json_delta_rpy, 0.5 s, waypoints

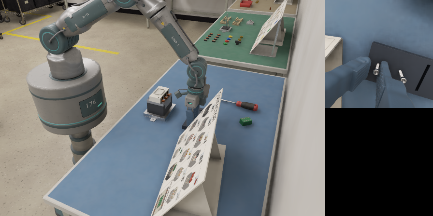R 636 126 33, 2 -8 -100, -12 99 -8, 16. Base. Camera 1017 -691 732, -45 69 -57, 84 54 -2

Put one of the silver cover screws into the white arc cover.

{"arm": {"position": {"x": 0.1, "y": -0.4, "z": -1.4}, "grip": 0.00}, "base": {"forward": -0.1, "left": 0.2, "turn_left": 0.0}}
